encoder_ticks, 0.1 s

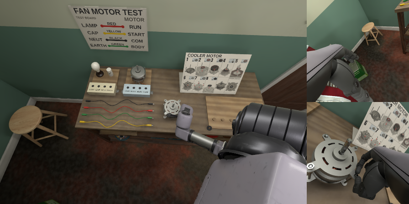R joints -31 9 99 -32 -67 98, 214 -420 74, 1 0 -100, 16 -99 0, 0, tips 14 35 108, 22 55 110, 5 45 63, -12 43 56, -28 40 51. L joints -52 49 123 -4 -37 58, 265 415 198, 0 0 -100, -99 -14 0, 96, tips 15 12 123, 26 -105 124, 5 -106 125, -16 -106 122, -40 -102 103. Torso joints 662. Base. Head -57 65. Camera 193 -51 953, 23 -35 -91, -84 -54 0
1695,2148,3172,1686,1281,3164,0,14,35,108,22,55,110,5,45,63,-12,43,56,-28,40,51,1454,2605,3444,2004,1624,2713,96,15,12,123,26,-105,124,5,-106,125,-16,-106,122,-40,-102,103,662,0,0,2048,1399,2788

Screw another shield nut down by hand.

1797,2123,3121,1731,1049,3379,1,16,43,105,21,46,105,5,45,63,-12,43,56,-27,40,51,1454,2606,3445,2006,1624,2712,96,15,12,123,26,-105,124,5,-106,125,-16,-106,122,-40,-102,103,662,0,0,2048,1399,2788
